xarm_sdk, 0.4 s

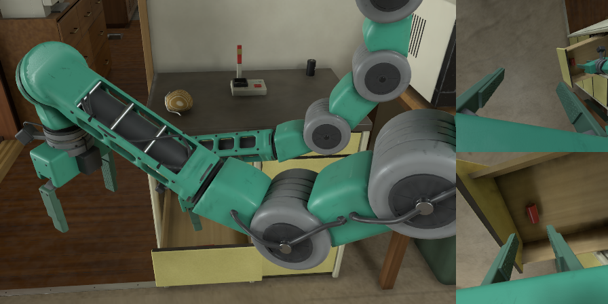R 365 -357 144, -18 0 -98, 1 -100 -1, 54. L 546 -38 495, 2 -8 -100, -58 -81 6, 104. Base. Camera 341 516 953, -6 -83 -55, -100 7 0
right.set_servo_cartesian([365.2, -357.3, 144.0, -179.7, 10.1, 0.6])
right.set_gripper_position(444)
left.set_servo_cartesian([545.6, -38.3, 494.9, 176.7, -3.4, -35.3])
left.set_gripper_position(850)
base.move(0.0, 0.0, 0.0)

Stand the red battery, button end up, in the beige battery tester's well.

right.set_servo_cartesian([365.6, -357.4, 118.0, -179.7, 10.1, 0.6])
left.set_servo_cartesian([545.2, -38.1, 468.0, 176.7, -3.4, -35.3])
base.move(0.0, -0.1, 0.0)
